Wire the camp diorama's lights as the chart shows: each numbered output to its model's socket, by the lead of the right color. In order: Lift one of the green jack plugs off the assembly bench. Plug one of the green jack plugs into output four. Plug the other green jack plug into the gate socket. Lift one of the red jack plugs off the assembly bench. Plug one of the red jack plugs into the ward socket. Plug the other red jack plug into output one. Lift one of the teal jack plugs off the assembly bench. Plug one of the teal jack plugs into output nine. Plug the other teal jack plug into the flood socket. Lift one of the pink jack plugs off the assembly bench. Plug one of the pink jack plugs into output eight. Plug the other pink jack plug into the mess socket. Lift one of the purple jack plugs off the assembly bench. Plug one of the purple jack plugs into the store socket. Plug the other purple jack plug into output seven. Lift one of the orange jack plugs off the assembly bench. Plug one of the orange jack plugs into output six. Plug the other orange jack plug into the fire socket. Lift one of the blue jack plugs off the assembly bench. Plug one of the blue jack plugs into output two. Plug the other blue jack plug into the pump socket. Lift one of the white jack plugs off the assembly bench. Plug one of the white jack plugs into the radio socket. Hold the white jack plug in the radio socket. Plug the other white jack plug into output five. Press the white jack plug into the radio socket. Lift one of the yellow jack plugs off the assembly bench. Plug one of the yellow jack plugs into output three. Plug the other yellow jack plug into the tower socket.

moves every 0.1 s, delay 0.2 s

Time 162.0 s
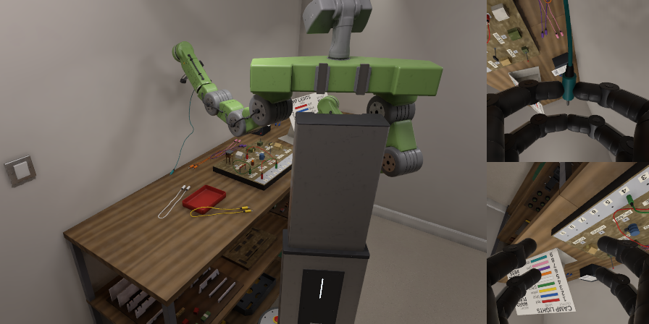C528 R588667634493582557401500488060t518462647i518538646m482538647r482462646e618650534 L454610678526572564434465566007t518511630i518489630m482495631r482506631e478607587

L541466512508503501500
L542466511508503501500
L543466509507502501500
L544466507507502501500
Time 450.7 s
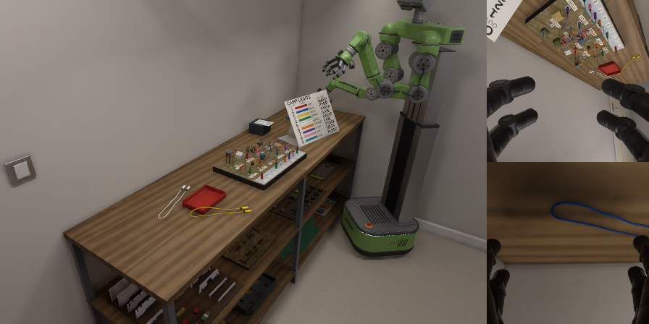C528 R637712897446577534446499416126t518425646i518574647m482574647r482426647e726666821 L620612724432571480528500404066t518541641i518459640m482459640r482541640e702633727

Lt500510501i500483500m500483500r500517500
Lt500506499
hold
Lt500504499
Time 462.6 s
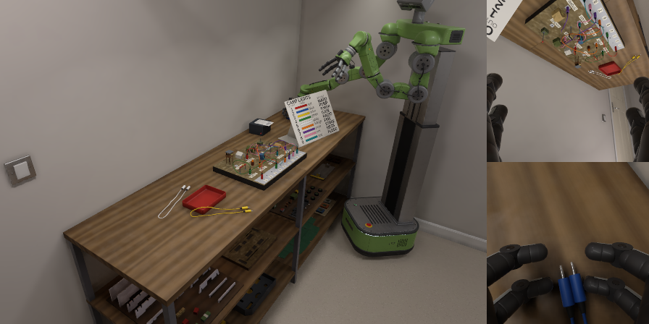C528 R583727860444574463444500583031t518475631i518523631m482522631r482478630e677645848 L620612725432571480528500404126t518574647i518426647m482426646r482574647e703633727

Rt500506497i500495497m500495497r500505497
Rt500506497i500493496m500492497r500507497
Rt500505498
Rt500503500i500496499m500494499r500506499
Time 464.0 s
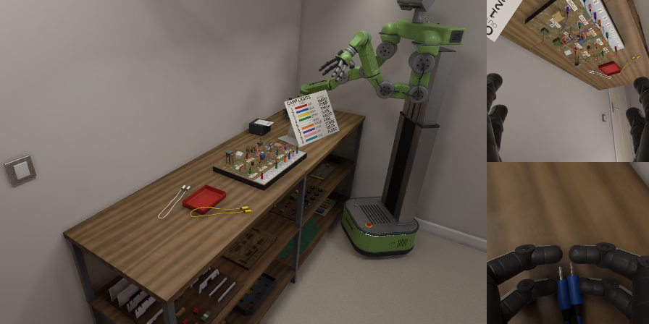C528 R583727860444574463444500583004t518488627i518509626m482517629r482482629e677645848 L620612724432571480528500404126t518574647i518426647m482426646r482574647e703633727

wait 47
R502499499t500499501i500501501m500492497r500509497
R502496499t500495502i500506502m500497499r500504499e503504498
R503490499t500491503i500511504m500503501r500497501e508509495
R507483501t500490503i500513504m500506502r500495501
R521479508m500507502r500493501
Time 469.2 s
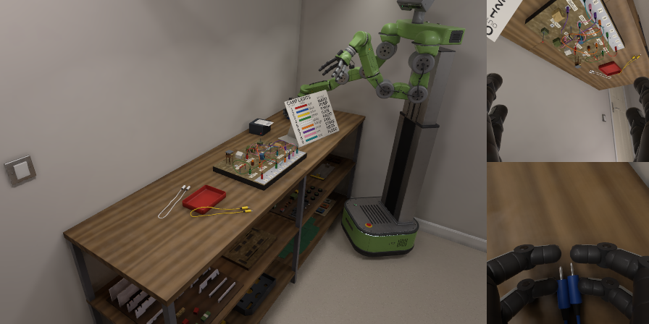C528 R583726860445574463444500583010t518486628i518512627m482517629r482482630e677646848 L620612725432571480528500404126t518574647i518426647m482426646r482574647e703633727

R536479515r500496501
R543480518m500502500
R541481517
R525489511
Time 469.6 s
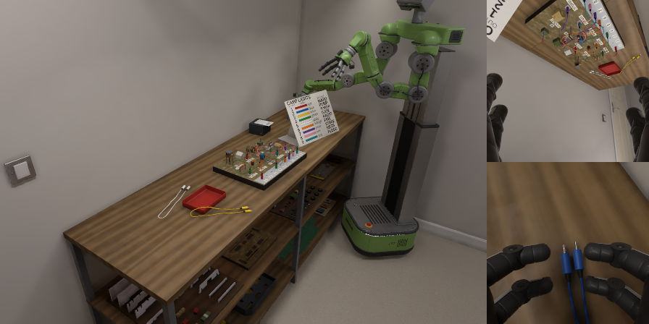C528 R593718865444575463444499583029t518477631i518522630m482523631r482477630e688650845 L620612724432571480528500404126t518574647i518426647m482426646r482574647e703633727

R509496503
hold
R500500499
hold
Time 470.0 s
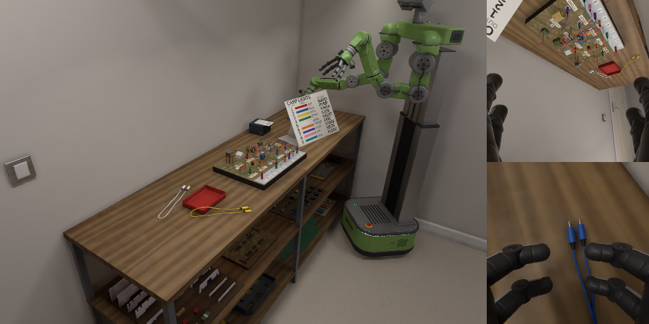C528 R602714869444574463444499583030t518477631i518523630m482523630r482477631e696651844 L620612725432571480528500404126t518574647i518426647m482426646r482574647e703633727

hold
hold
R502498500
hold
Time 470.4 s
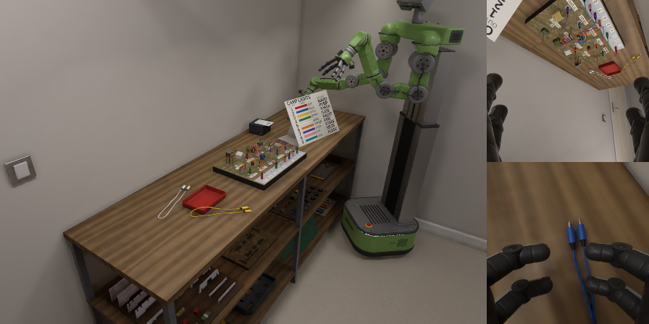C528 R602715869445574463444500583030t518477631i518523630m482523630r482477631e696651845 L620612725432571480528500404126t518574647i518426647m482426646r482574647e703633727

hold
hold
hold
R488503482t500495500i500505500m500505500r500495500
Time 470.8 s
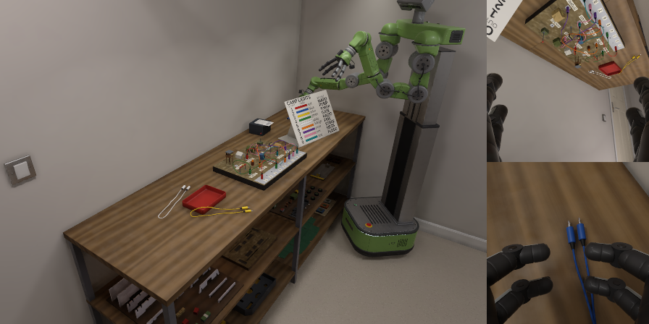C528 R602715869445574463444500583030t518477631i518523630m482523630r482477631e696651845 L620612725432571480528500404126t518574647i518426647m482426646r482574647e703633727

R476508467500499500500t500490502i500511503m500511503r500489503
R473511463t500488506i500513507m500513507r500487507
R477512469t500492505r500490506
R487513481t500496503
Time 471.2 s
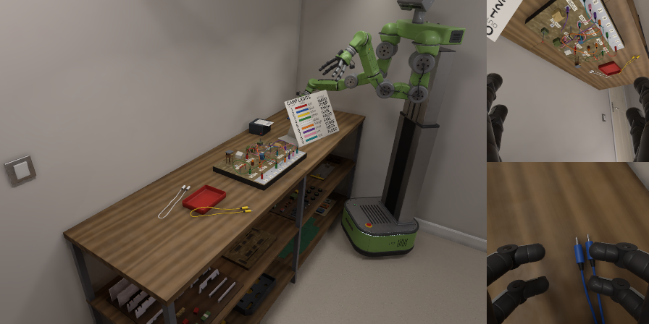C528 R595717860445574462443500582043t518470632i518529632m482530632r482471632e693651843 L620612725432571480528500404126t518574647i518426647m482426646r482574647e703633727

R496513494i500502501
R497509505
R492504512
R489502514500500500500
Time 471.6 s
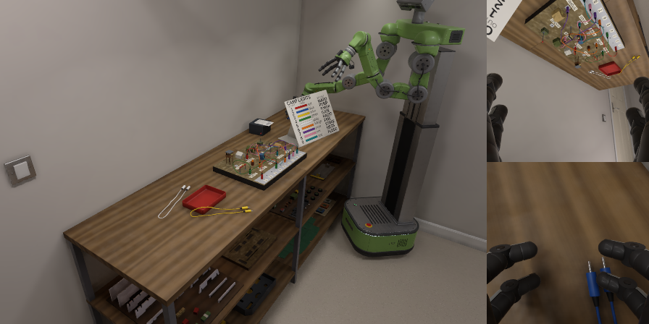C528 R590723854445574462443500582056t518465636i518537637m482537637r482463637e688652841 L620612724432571480528500404126t518574647i518426647m482426646r482574647e703633727

R489502514t500499501
R493501509m500503501
Rt500499501m500505502
R501502499m500505502
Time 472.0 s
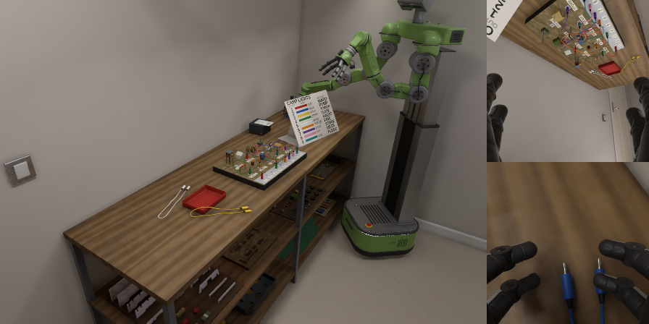C528 R585723860445574462443499582057t518464637i518537637m482534636r482463637e681648846 L620612724432571481528500404126t518574647i518426647m482426646r482574647e703633727

Rm500505502
Rm500502501
hold
Rm500499500
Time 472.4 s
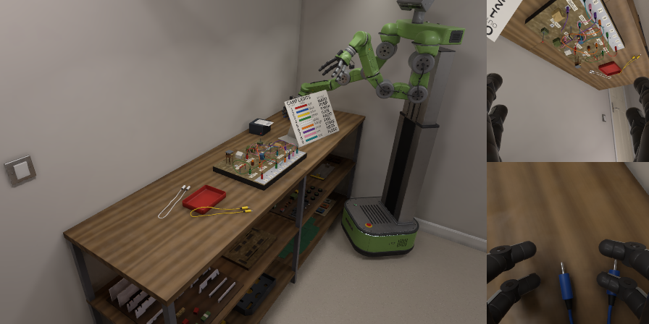C528 R584724861445574462443500582057t518463637i518537637m482538638r482463637e680647847 L620612725432571480528500404126t518574647i518426647m482426646r482574647e703633727

hold
Rt500501498i500498497m500497497r500502497
R501500498t500508493i500492493m500492492r500508493
R500501496t500511494i500488494m500488493r500512494
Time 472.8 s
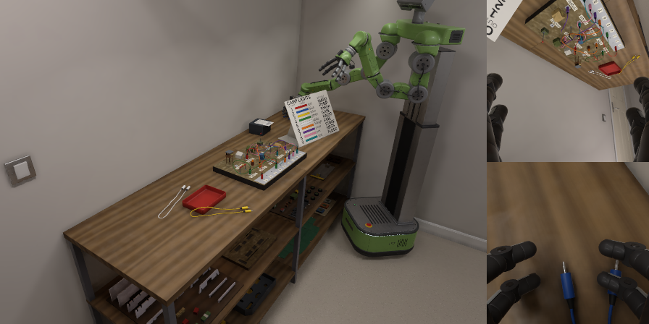C528 R584724861445574462443500582057t518463637i518537637m482538638r482463637e680647847 L620612725432571480528500404126t518574647i518426647m482426646r482574647e703633727

R500503496i500489496m500489496r500511496
R500504497t500505499i500494499m500491499r500506499
R501505498i500495500r500505500
R502506498t500503500i500495500m500495500r500505500
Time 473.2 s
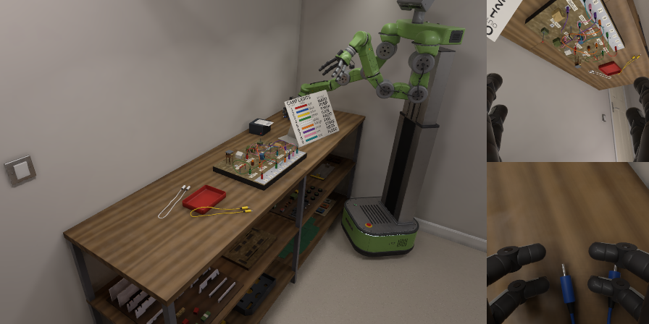C528 R584726860445574462443500582035t518474631i518525631m482526631r482475631e679647847 L620612725432571480528500404126t518574647i518426647m482426646r482574647e703633727

R503507498t500506500i500495500r500505500
Rt500504499i500498499m500498499r500502499
Rt500506498i500495497m500494498r500505497
Rt500508496i500490494m500489495r500510494
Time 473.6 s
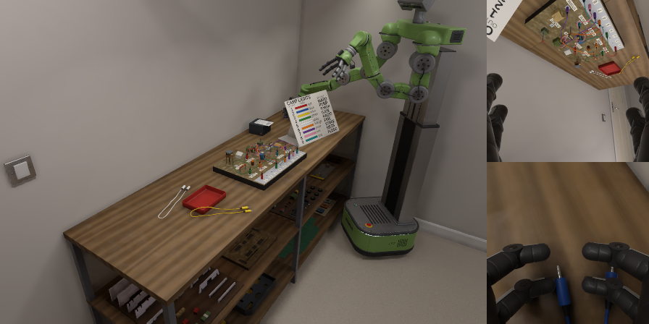C528 R584726860444574463443498582025t518478631i518520631m482521630r482480631e678647847 L621612724432571481528500404126t518574647i518426647m482426646r482574647e703633727

Rt500508497i500490495m500489496r500510495
R504506497t500506498i500492497m500491497r500508497
R504503498t500495503i500507505m500508506r500493505
R504502498m500510507r500492505
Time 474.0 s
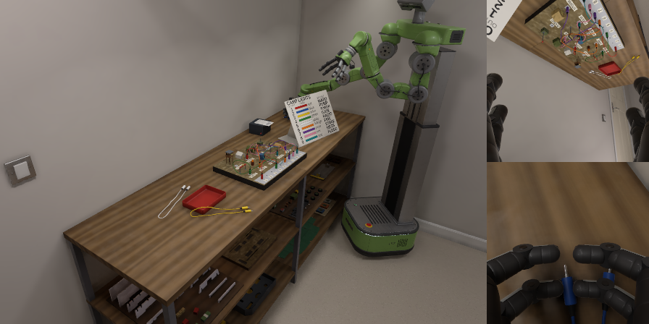C528 R583726860444575463443498582008t518487627i518511625m482512625r482488626e678647847 L620612724432571480528500404126t518574647i518426647m482426646r482574647e702633727

Rm500510507
Rm500506503
Ri500501500
R502499498m500504501
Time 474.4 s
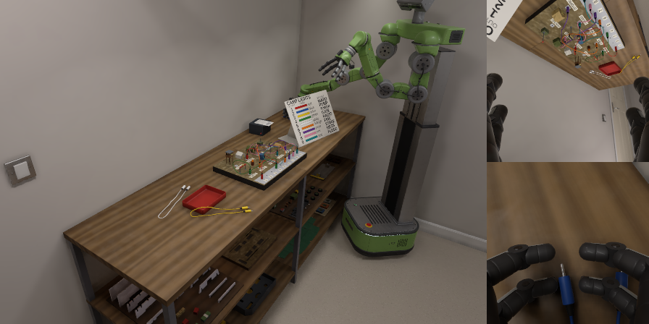C528 R584727860445575462443500582021t518481630i518518631m482518631r482481631e678647847 L620612725432571480528500404126t518574647i518426647m482426646r482574647e703633727

hold
Rr500501500
hold
Rt500502500i500498500m500499500r500503499
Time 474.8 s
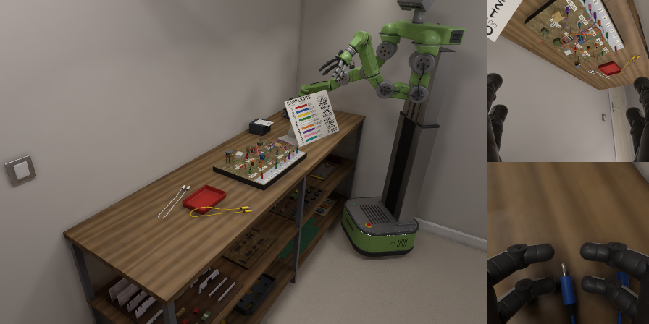C528 R584727860445574462443500582022t518481631i518519631m482520631r482480631e679647847 L620612724432571480528500404126t518574647i518426647m482426646r482574647e703633727

Rt500505500i500495500m500495500r500505500
Rr500505500
Ri500495500m500495500r500505500
Rt500503500i500495500m500495500r500505500
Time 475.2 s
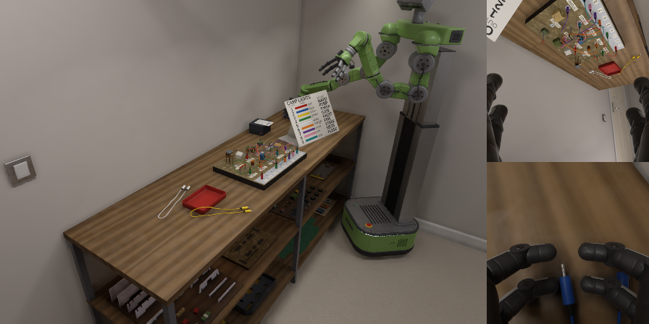C528 R584727860445574462443500582016t518484631i518516631m482518631r482483631e678647847 L620612725432571480528500404126t518574647i518426647m482426646r482574647e703633727

Ri500495500m500495500r500505500
Rt500503500i500495500m500495500r500505500
Rt500503500i500495500m500499500r500501500
Rt500504500i500495500m500500499r500500499
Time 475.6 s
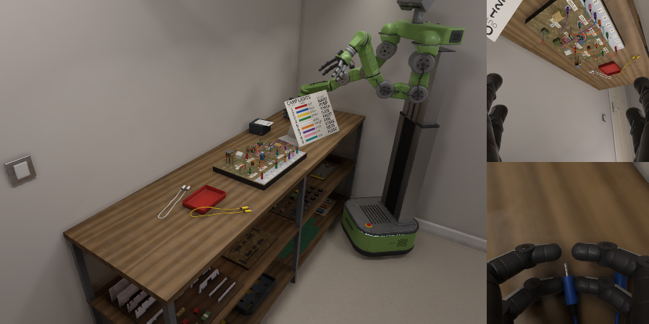C528 R584727860445574462443500582007t518487631i518511631m482513631r482488631e679647847 L620612725432571480528500404126t518574647i518426647m482426646r482574647e703633727

Rt500504500i500495500
Rt500504500i500497500
Rt500504500
Rt500500499i500498498m500498499r500502499
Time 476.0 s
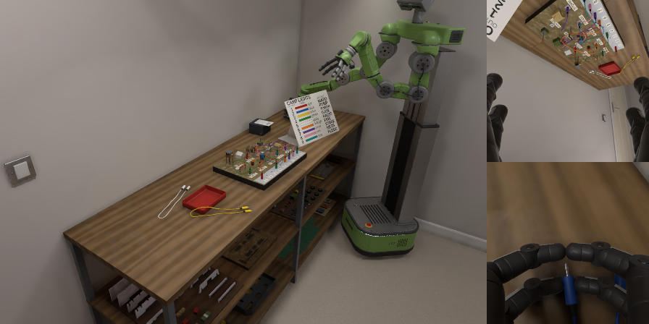C528 R584727860445574462443500582000t518492631i518506631m482514630r482488631e678647847 L620612725432571480528500404126t518574647i518426647m482426646r482574647e703633727

Rt500502497i500494496m500495497r500506497
Rt500505495i500490493m500490495r500510495
Rt500507495i500488492m500488494r500512493
hold
hold
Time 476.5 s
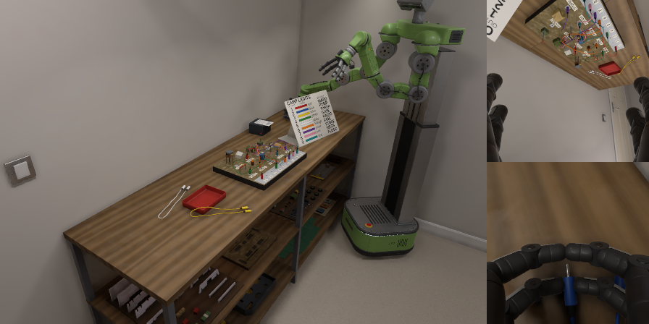C528 R584727860445574462443500582000t518492630i518504630m482512629r482489630e679647847 L620612725432571480528500404126t518574647i518426647m482426646r482574647e703633727

hold
hold
hold
hold
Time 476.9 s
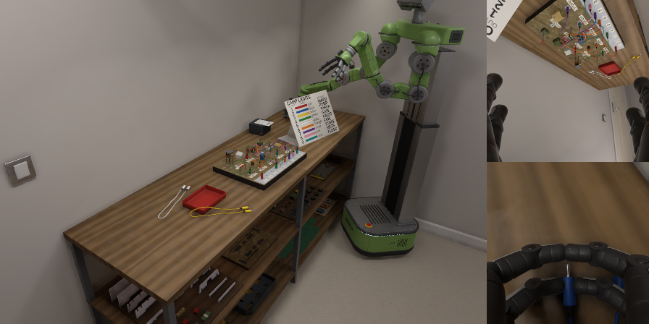C528 R584727860445574462443500582000t518493629i518504629m482512629r482489630e679647847 L620612725432571480528500404126t518574647i518426647m482426646r482574647e703633727

R502494499 L500517508500503499500t500496500i500504500m500504500r500496500
R502488499 L498534517501506497500t500490500i500510500m500510500r500490500
R501481499 L499541520501508496500t500488500i500512500m500512500r500488500
R500475498 L500541521501508496500t500490500i500511500m500511500r500489500
